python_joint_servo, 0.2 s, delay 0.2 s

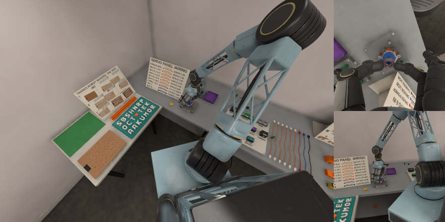R joints 51 40 40 121 -47 35 -77, 581 -174 98, 0 -1 -100, -18 98 -1, 23, tips 0 -26 158, 30 96 176, 0 21 160, -30 95 176. Torso joints 502. Base. Camera 10 186 872, 54 -13 -83, -24 -97 0
arm.servo_j([0.894, 0.698, 0.706, 2.116, -0.821, 0.619, -1.352])
arm.gripper.move(0.023)
arm.move_thumb(0.000, -0.026, 0.158)
arm.move_index(0.030, 0.096, 0.176)
arm.move_middle(0.000, 0.021, 0.160)
arm.move_ring(-0.030, 0.095, 0.176)
torso.move(0.502)
base.move(0.000, 0.000, 0.000)

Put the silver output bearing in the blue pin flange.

arm.servo_j([0.878, 0.710, 0.698, 2.104, -0.828, 0.612, -1.341])
arm.gripper.move(0.009)
arm.move_thumb(0.000, -0.019, 0.155)
arm.move_index(0.030, 0.095, 0.176)
arm.move_middle(0.000, 0.011, 0.156)
